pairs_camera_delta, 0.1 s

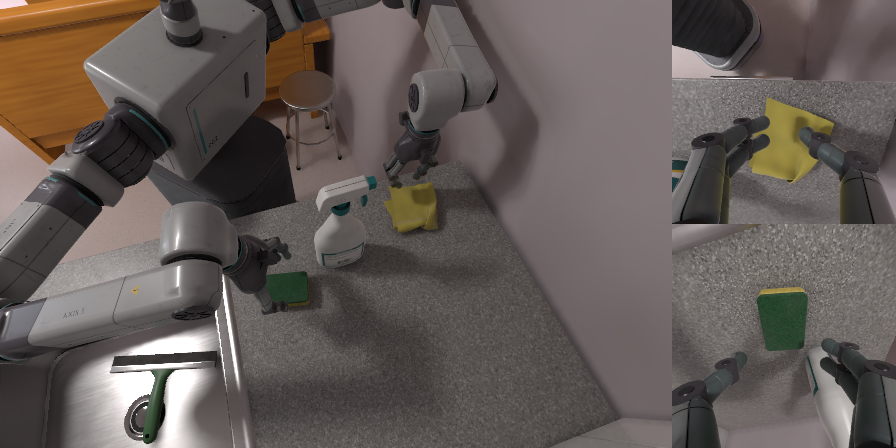R -103 106 624, 33 38 87, -10 -90 43, 81, tips 0 -50 145, 12 49 147, -12 48 147. L 164 -108 761, 0 46 89, 97 -23 11, 31, tips 0 25 145, 12 -23 146, -12 -23 146. Camera 1602, -1 -47 -88

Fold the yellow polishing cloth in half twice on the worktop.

R: position x=+0 y=+0 z=+0 grip=+1 thumb thumb_x=+0 thumb_y=+0 thumb_z=+0 index index_x=+0 index_y=+0 index_z=+0 middle middle_x=+0 middle_y=+0 middle_z=+0 | L: position x=-21 y=+21 z=+20 rotation rx=+1.6 ry=-0.1 rz=-1.4 grip=+1 thumb thumb_x=+0 thumb_y=+0 thumb_z=+0 index index_x=+0 index_y=+0 index_z=+0 middle middle_x=+0 middle_y=+0 middle_z=+0
